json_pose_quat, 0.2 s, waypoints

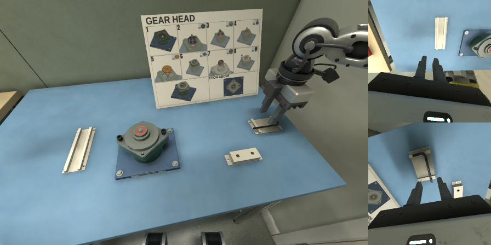R 428 -255 74, 0 0 -100, -98 -18 0, 38. L 318 362 225, 0 0 -100, -8 -100 0, 17. Base. Camera 118 -1 391, 66 0 -75, -1 -100 0
{"right": {"position": [0.428, -0.255, 0.074], "rotation": [0.002, -0.769, 0.639, 0.001], "gripper": 0.038}, "left": {"position": [0.318, 0.362, 0.225], "rotation": [0.000, -0.999, 0.041, -0.002], "gripper": 0.017}, "base": [0.000, 0.000, 0.000]}

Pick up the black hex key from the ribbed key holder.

{"right": {"position": [0.431, -0.267, 0.063]}, "left": {"position": [0.319, 0.362, 0.225], "rotation": [0.001, -0.999, 0.040, -0.001]}}
